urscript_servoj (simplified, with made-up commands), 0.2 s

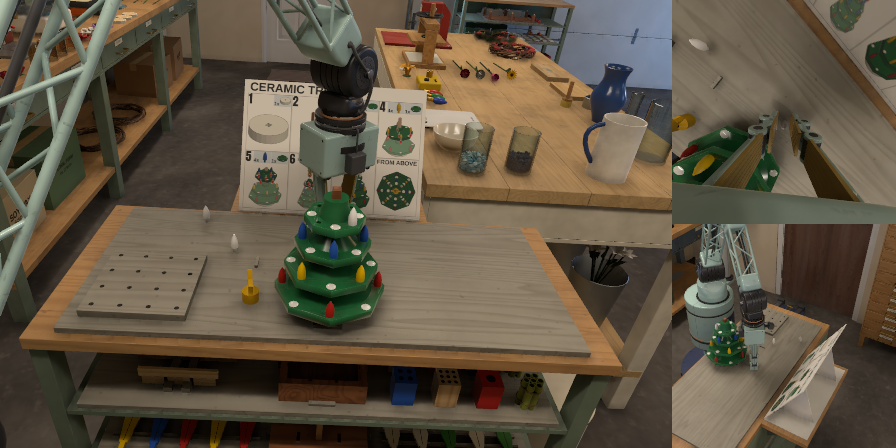R joints 37 27 110 0 42 -74, 576 -418 51, 0 0 -100, 60 -80 0, 24. Torso joints 5. Camera -282 -390 613, 85 -3 -52, 0 -100 6
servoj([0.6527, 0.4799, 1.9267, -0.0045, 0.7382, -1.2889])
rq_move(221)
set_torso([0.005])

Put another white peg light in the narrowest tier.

servoj([0.6528, 0.4789, 1.9274, -0.0041, 0.7363, -1.2895])
rq_move(242)
